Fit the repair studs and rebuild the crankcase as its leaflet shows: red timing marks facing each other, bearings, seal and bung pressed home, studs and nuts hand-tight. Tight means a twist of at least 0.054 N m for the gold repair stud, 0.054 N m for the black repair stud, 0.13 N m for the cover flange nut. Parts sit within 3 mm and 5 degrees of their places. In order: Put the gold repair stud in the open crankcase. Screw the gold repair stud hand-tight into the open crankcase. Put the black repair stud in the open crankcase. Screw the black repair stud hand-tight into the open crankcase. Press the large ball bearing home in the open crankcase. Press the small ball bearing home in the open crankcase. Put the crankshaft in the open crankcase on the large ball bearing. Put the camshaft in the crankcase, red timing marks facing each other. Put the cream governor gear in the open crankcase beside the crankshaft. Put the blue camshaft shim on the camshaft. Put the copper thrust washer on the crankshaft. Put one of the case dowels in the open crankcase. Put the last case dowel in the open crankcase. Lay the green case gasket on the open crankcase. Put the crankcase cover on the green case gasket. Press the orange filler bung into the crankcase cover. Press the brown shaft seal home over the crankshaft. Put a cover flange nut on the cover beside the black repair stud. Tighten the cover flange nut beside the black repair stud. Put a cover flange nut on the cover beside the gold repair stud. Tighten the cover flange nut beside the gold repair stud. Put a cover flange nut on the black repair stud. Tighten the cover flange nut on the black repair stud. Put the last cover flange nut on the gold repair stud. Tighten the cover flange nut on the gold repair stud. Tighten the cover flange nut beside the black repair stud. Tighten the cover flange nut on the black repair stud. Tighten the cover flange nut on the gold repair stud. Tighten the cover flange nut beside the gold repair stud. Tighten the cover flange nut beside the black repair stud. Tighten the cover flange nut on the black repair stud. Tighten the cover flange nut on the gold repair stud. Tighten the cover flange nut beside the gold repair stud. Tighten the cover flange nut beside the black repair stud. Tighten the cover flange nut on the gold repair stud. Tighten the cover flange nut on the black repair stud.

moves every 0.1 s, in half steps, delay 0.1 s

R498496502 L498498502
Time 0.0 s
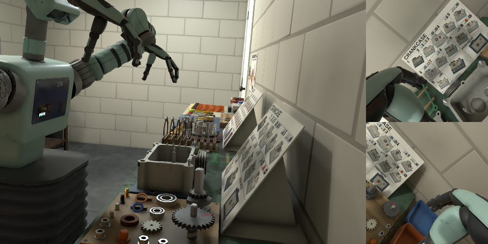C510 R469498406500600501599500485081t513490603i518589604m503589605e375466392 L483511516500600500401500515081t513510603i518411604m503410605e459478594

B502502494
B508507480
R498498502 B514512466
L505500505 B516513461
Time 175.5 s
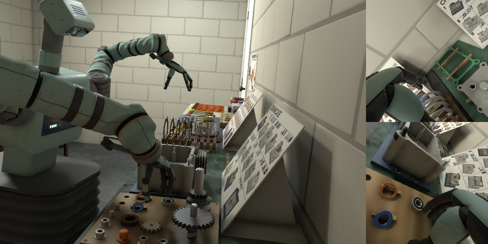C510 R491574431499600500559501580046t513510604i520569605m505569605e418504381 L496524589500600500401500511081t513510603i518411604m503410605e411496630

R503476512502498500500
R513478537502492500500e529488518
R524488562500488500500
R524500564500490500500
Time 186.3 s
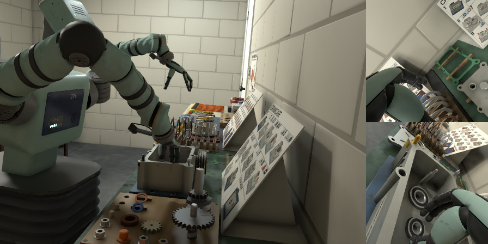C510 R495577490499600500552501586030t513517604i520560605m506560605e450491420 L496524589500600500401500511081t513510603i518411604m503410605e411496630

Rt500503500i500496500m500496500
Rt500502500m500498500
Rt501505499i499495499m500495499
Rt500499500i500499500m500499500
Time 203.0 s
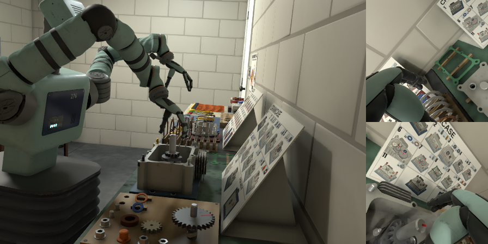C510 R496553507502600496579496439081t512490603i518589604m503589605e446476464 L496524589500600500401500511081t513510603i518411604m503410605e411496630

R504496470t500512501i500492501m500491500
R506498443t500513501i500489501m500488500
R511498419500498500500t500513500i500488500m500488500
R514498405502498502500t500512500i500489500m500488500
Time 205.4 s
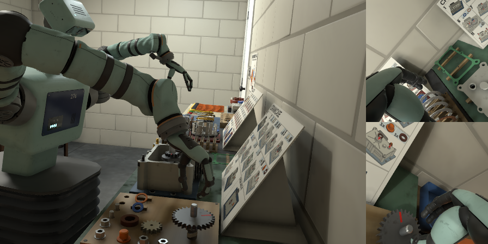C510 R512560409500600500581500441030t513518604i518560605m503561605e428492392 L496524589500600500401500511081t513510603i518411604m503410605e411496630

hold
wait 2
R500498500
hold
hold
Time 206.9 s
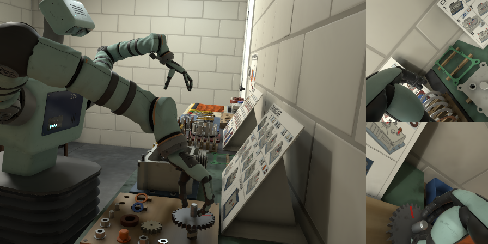C510 R512570409500600501581501441030t513518604i518560605m503561605e431496392 L496524589500600500401500511081t513510603i518411604m503410605e411496630

R498498498
hold
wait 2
Rt500504501i500496501m500495500
hold
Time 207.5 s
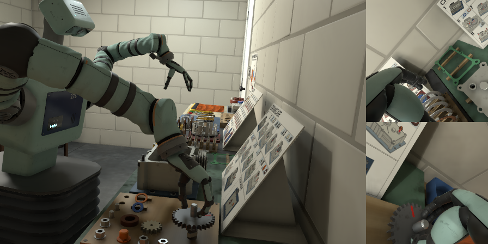C510 R512570409500600501581501441030t513518604i518560605m503561605e431496392 L496524589500600500401500511081t513510603i518411604m503410605e411496630

Rt500505500i500495500m500495500
Rt500506500i500493500m500494500
Rt500506500i500493500m500495500
Ri500494500m500494500
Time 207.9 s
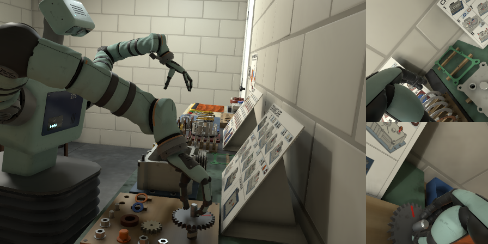C510 R512570409500600501581501441020t513523605i518555606m503555606e431496392 L496524589500600500401500511081t513510603i518411604m503410605e411496630

Rt500505500i500493500m500494500
Rt500506500i500498500m500494500
Rt500501500i500499499m500494500
Rt500503499i500496498m500499499
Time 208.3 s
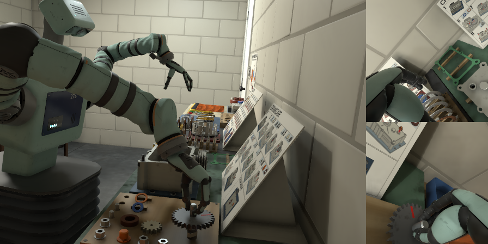C510 R512570409500600501581501441009t513527605i518550607m503548606e431496392 L496524589500600500401500511081t513510603i518411604m503410605e411496630

Rt500510497i499489497m500497498
Rt501516494i499486496m500496497
hold
Rt501516494
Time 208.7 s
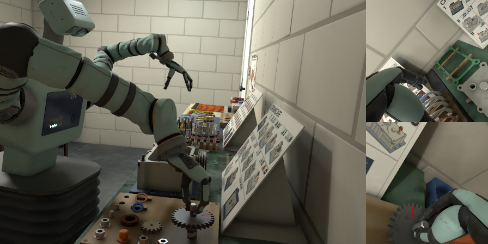C510 R512570409500600501581501441007t513528605i518549606m503547605e431496392 L496524589500600500401500511081t513510603i518411604m503410605e411496630

R496494500i499487495
R496492500m501496498
R498486500
R496476500t503518494i498485494m501495498
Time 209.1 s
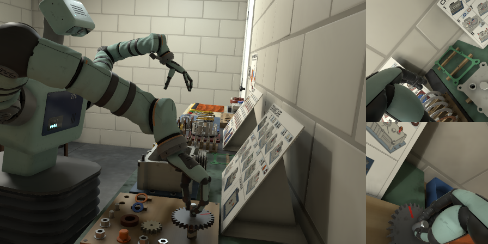C510 R512570409500600501581501441006t512529604i519548606m503546605e431496392 L496524589500600500401500511081t513510603i518411604m503410605e411496630

R496468500t504520492
R498462500i498484493m500494497
R498470500
R498484500
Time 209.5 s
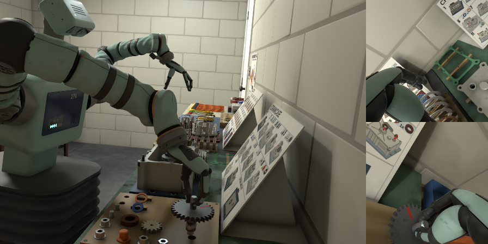C510 R512565409500600501581501441005t512529604i518548606m504547605e429494392 L496524589500600500401500511081t513510603i518411604m503410605e411496630

hold
hold
hold
R496480500t505518493i497485494m501495498
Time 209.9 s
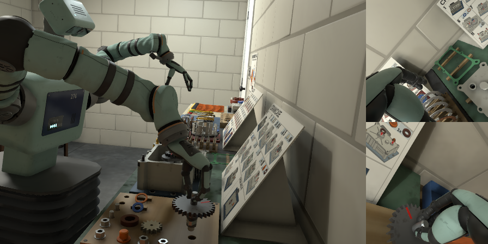C510 R512564409500600501581501441005t512530604i519548606m503546605e429494392 L496524588500600500401500511081t513510603i518411604m503410605e411496630

R496462504500500498500
R495436512500498498500t505517494i498486494m501496498e489470509
R490420527500492498500
R482432559500480498500t503516494
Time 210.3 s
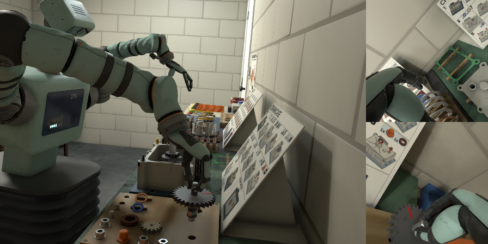C510 R512556410501600501581500442005t513529605i518549606m504546605e427490393 L496524588500600500401500511081t513510603i518411604m503410605e411496630

R474454590500468498500
R473474604500462498500
R473488608500462498500
R473494610500460498500
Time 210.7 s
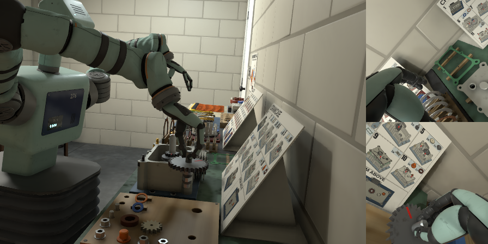C510 R507546431503600501593498464005t513529605i520548606m504546605e426484396 L496524589500600500401500511081t513510603i518411604m503410605e411496630

R472496612500460500500
R470496614500460500500t504516494e526488530
R468494614500460498500e529488536
R468494614502460498500m500497499e531492538
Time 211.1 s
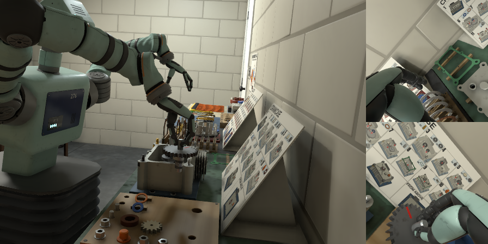C510 R503546452503600500599497489005t513529605i520548606m504546605e430483400 L496524589500600500401500511081t513510603i518411604m503410605e411496630

R470494612502460498500
R472496612500460498500
R473504606502462498500
R479524580502472500500
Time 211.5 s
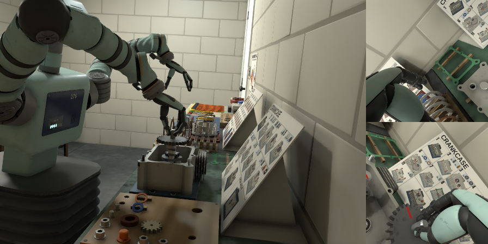C510 R497546478505600500598495520005t514529605i520548606m504546605e437481410 L496524589500600500401500511081t513510603i518411604m503410605e411496630

R487542547502482500500
R492548523
R494544504
R496532498
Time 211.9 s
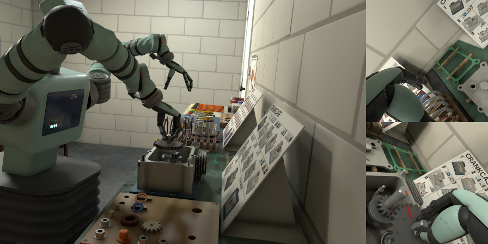C510 R494555490505600502594495534005t514529605i520548606m504546605e445485416 L496524589500600500401500511081t513510603i518411604m503410605e411496630

R498520496
R498508498
hold
hold
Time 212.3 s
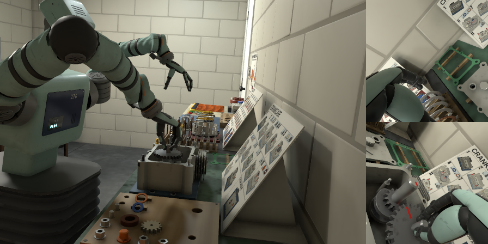C510 R494561490505600502594495534005t514529605i520548606m504546605e447489416 L496524589500600500401500511081t513510603i518411604m503410605e411496630

hold
hold
hold
hold
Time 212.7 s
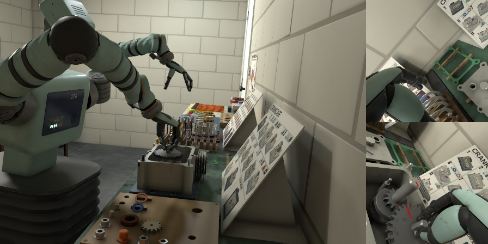C510 R494561490505600502594495534005t514529605i520548606m504546605e447489416 L496524589500600500401500511081t513510603i518411604m503410605e411496630

R496494496
hold
hold
hold
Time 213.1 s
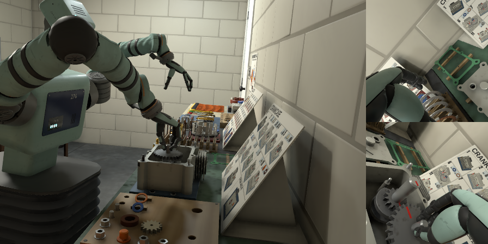C510 R494561490505600502594495534005t514529605i520548606m504546605e447489415 L496524589500600500401500511081t513510603i518411604m503410605e411496630

R498496500500496498500
R500498500498492498500
R500498498498492498500t505516494i497485494
R498498498498492498500
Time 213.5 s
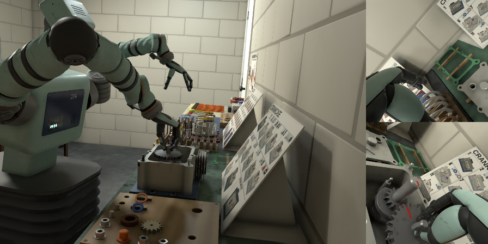C510 R494561490505600502593495537005t514529605i520548606m504546605e447490415 L496524589500600500401500511081t513510603i518411604m503410605e411496630

hold
R498494498
hold
hold
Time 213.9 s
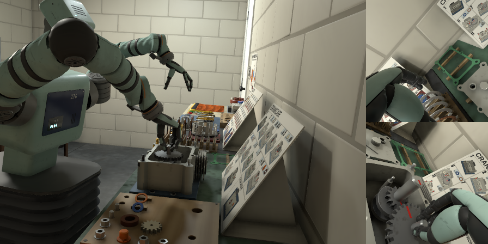C510 R495561490506600501592494540005t515529605i520548606m504545605e447490415 L496524589500600500401500511081t513510603i518411604m503410605e411496630

hold
R496498498500496498500
R496502498500494498500
R496504498500496498500
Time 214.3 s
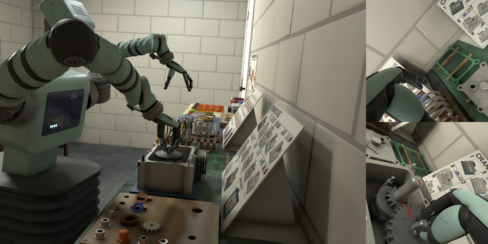C510 R495562490506600501591494541005t515529605i520548606m504545605e447491414 L496524589500600500401500511081t513510603i518411604m503410605e411496630

R498504498
R498504498
R496504498
R496504498
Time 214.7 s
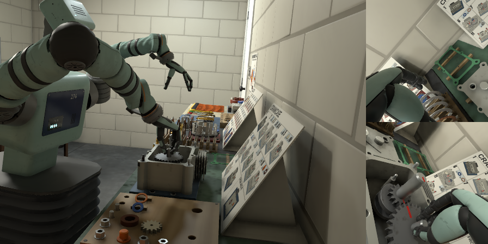C510 R495564490507600501590493543005t515529605i520548606m504545605e448493414 L496524589500600500401500511081t513510603i518411604m503410605e411496630

R496502498
R496500500
hold
hold
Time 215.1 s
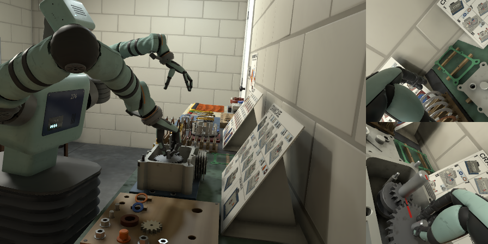C510 R495565490507600501590493543005t515529605i521548606m504545605e449494414 L496524589500600500401500511081t513510603i518411604m503410605e411496630

R498494498
hold
hold
hold
hold
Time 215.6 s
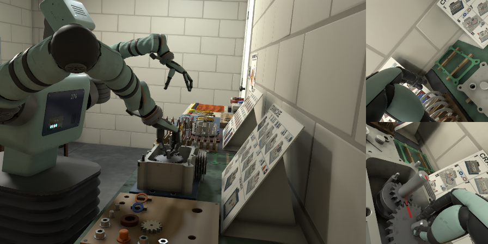C510 R495565490507600501590493543005t515529605i521548606m504545605e449493414 L496524589500600500401500511081t513510603i518411604m503410605e411496630

hold
R496498498t502508497i498492497m500499499
Rt500501500i500499500m500499500
Rt500499500i500501500m500501500
Rt500499500i500502500m500502500
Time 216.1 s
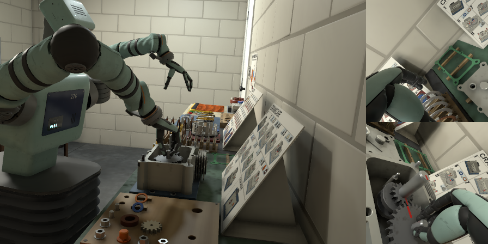C510 R494565490507600501590493543007t514528605i521549607m504546605e449494414 L496524589500600500401500511081t513510603i518411604m503410605e411496630

R498498498t500498500i500502500m500503500
Rt500497500i500502500m500503500
Ri500503499m500504500
Rt500499500i500503499m500504500
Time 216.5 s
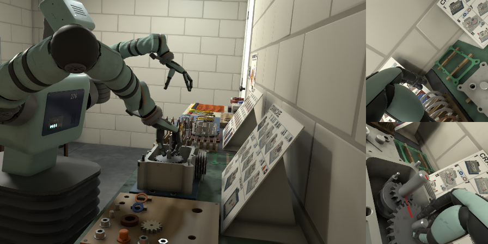C510 R495565490507600501590493542012t514526605i521552607m504549605e449494414 L496524589500600500401500511081t513510603i518411604m503410605e411496630

hold
Ri500501500m500501500
R498494498i499500500m500501500
R500486498t499501500i498499500
R498482500i497498500
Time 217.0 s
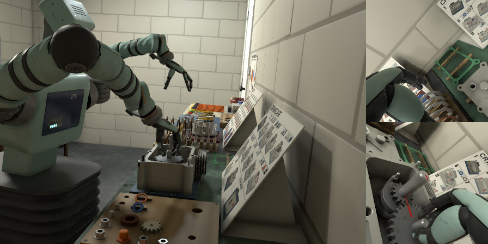C510 R494565490507600501590493543015t514525605i521555606m504552605e449493414 L496524589500600500401500511081t513510603i518411604m503410605e411496630

R496482500
R498486498
R498492498
hold
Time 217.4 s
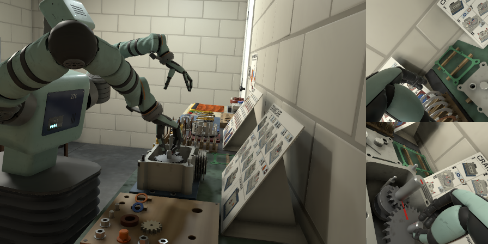C510 R495562490507600501590493543014t513526605i518553606m504553605e448492414 L496524589500600500401500511081t513510603i518411604m503410605e411496630

hold
Rt499499500i500502500
Rt499491501i499511501m500495497
Rt499478501i497524501m501485480
Rt500469500i496531499m501485467
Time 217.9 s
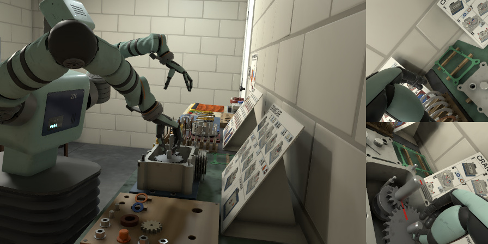C510 R495562490507600501590493543019t513522605i517558607m504550603e448491414 L496524589500600500401500511081t513510603i518411604m503410605e411496630

Rt500471498i496526497m502489466
Rm501498477
hold
Rm500501495
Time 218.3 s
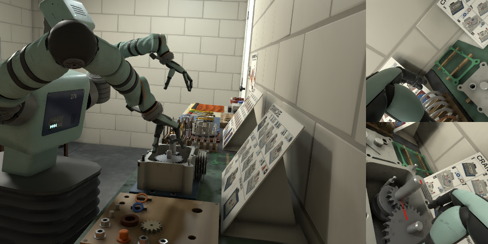C510 R495562490507600501590493543058t512492604i513588604m505536566e448491414 L496524589500600500401500511081t513510603i518411604m503410605e411496630

hold
R497496490t500508500i499495501
R498496476t500512496i499490498
R497496452500502502500t500515490i500489495
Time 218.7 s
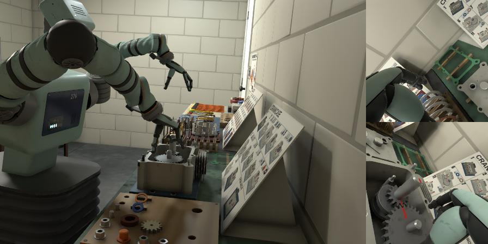C510 R495562488507600501590493542055t513494604i513586605m505537563e447491413 L496524589500600500401500511081t513510603i518411604m503410605e411496630

R495498424t500512487i500488488
R493498402500504502500t500507496i500494497m500500499
R493498390500504504500t500504500i500494498m500500498
R492498386498504504500t500501497i500498496m500499500
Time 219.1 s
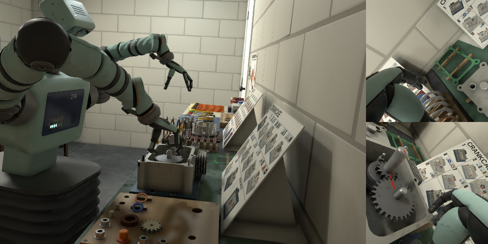C510 R494562471506600501591495540034t513508594i512572598m505537562e439493401 L496524589500600500401500511081t513510603i518411604m503410605e411496630

R496498386498504504500t500500499i500499499e430506443
R496498386500504504500t500503500i501497500m500500499e428506451
R494496384500506504500t500499498i500500496m500501500
R494496384498506504500t500502498i500499498
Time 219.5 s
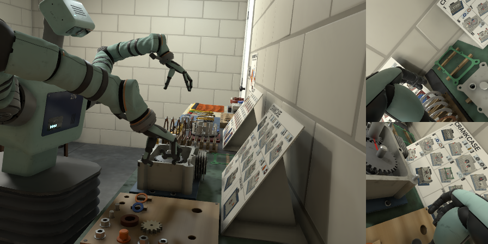C510 R493562445503600501593497538030t513510594i513569597m505536562e422495387 L496524589500600500401500511081t513510603i518411604m503410605e411496630

R494498384498504504500t500505498i500497499m500500498
R493510394498504504500t500499499i500502500m500500501
R494526408t500502500i500498499m500499500
R496540434t500504499i501495497m500500498
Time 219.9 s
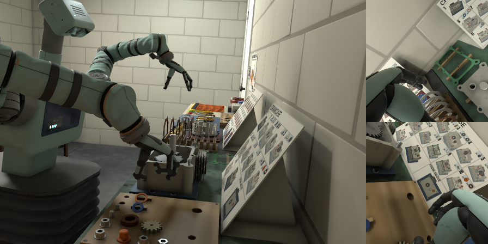C510 R491564421500600501594500534028t513512592i513568594m505537561e408499380 L496524588500600500401500511081t513510603i518411604m503410605e411496630

R496552470500502500500t500499500i500501500m500500501
R495550492t500496499i500503498m500500501
R496534500e514502503
R498516502e510496503
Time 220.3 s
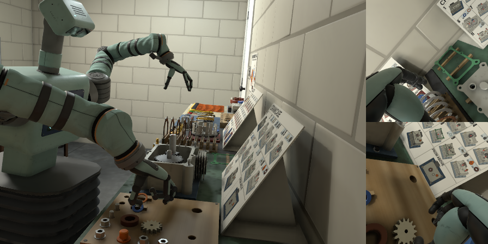C510 R491575414500600501594500534030t513510591i513569591m505536562e407503378 L496524588500600500401500511081t513510603i518411604m503410605e411496630

Re508504501
R496500500
hold
hold
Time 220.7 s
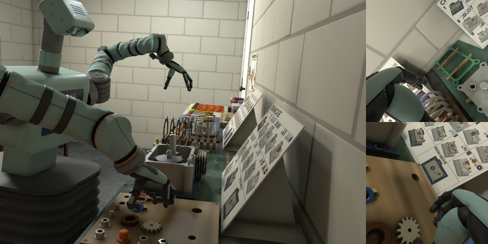C510 R490576415500600501594500534031t513509591i513570591m505536562e407504378 L496524589500600500401500511081t513510603i518411604m503410605e411496630

hold
hold
R500496502
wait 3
R496508502500492500500
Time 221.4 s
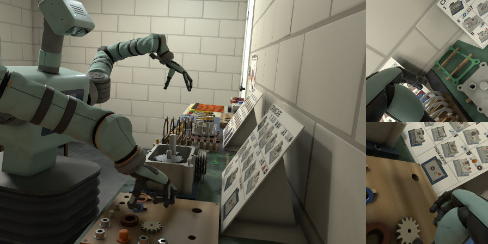C510 R491576415500600501594500534031t513509591i513570591m505536562e407504378 L496524589500600500401500511081t513510603i518411604m503410605e411496630

R496518502498484500500
R496530500498476500500
R496538500500472500500
R496534500500480500500
